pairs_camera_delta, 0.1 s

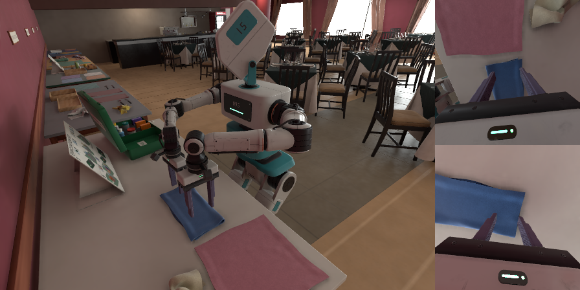R -177 186 1043, 3 88 48, -62 -36 70, 60. L -56 220 818, 4 88 48, -83 30 -48, 70. Base. Camera 1500, -3 -88 -48

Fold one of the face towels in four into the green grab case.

R: position x=+1 y=+14 z=+8 rotation rx=+0.1 ry=+3.5 rz=+1.9 | L: position x=+0 y=+0 z=+0 | base forward=+0 left=+0 turn_left=+0.0
